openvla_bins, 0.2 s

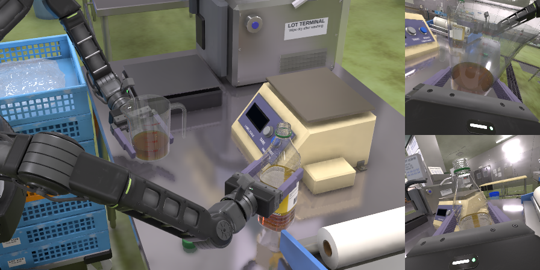R 179 74 1231, 62 -44 65, 79 33 -52, 79. L -139 28 1472, 55 68 -49, -82 32 -47, 107. Camera 895, -1 -84 -55

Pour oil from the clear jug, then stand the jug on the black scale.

128 128 128 128 128 128 174 128 125 126 128 128 128 225
